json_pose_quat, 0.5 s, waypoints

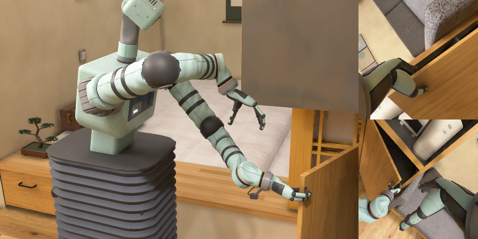R 497 -40 1002, 0 0 -100, 100 0 0, 81, tips 13 -10 103, 18 89 104, 3 89 105. L 676 42 751, 73 64 -24, -66 75 0, 14, tips 13 -24 104, 17 -51 106, 3 -51 105. Camera 844 -1333 1493, -38 86 -33, 92 39 -3
{"right": {"position": [0.497, -0.040, 1.002], "rotation": [0.000, -0.707, -0.708, 0.000], "gripper": 0.081, "thumb": [0.013, -0.010, 0.103], "index": [0.018, 0.089, 0.104], "middle": [0.003, 0.089, 0.105]}, "left": {"position": [0.676, 0.042, 0.751], "rotation": [0.575, -0.280, 0.737, 0.218], "gripper": 0.014, "thumb": [0.013, -0.024, 0.104], "index": [0.017, -0.051, 0.106], "middle": [0.003, -0.051, 0.105]}}

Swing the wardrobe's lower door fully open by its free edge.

{"right": {"rotation": [0.000, -0.707, -0.707, 0.002]}, "left": {"position": [0.646, 0.054, 0.752], "rotation": [0.576, -0.279, 0.737, 0.217], "gripper": 0.000, "thumb": [0.015, -0.043, 0.098], "index": [0.017, -0.039, 0.101], "middle": [0.004, -0.045, 0.102]}}
